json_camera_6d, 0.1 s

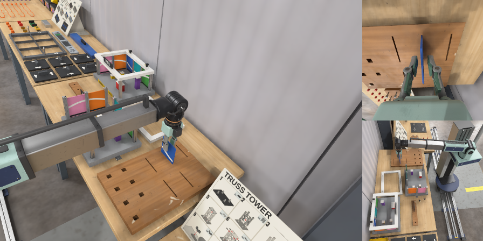R -53 110 1041, -15 78 61, 78 -29 56, 24. Base. Camera 805, 15 -78 -61
{"arm": {"position": [-0.053, 0.110, 1.041], "rotation": [-0.611, -0.561, 0.559, 0.778, -0.291, 0.557], "gripper": 0.024}, "base": [0.000, 0.000, 0.000]}

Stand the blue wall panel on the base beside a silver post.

{"arm": {"position": [-0.053, 0.109, 1.041], "rotation": [-0.611, -0.561, 0.559, 0.778, -0.291, 0.557], "gripper": 0.000}, "base": [0.000, 0.000, 0.000]}
